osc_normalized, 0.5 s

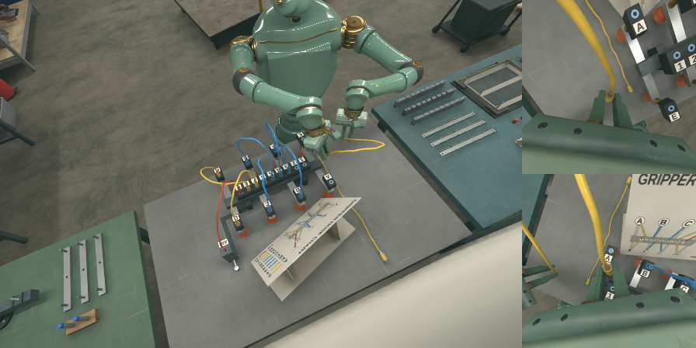R 614 26 296, 20 28 -94, 80 -60 0, 15. L 488 146 204, 20 -8 -98, -36 -93 0, 15. Base. Camera 1110 -140 1087, -49 -8 -87, 7 99 -13

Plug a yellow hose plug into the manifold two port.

[0.030, 0.007, -0.008, 0.094, -0.109, -0.533, 1.00, 0.417, -0.037, 0.050, -0.089, -0.225, -0.063, 1.00, 0.000, 0.000, 0.000]
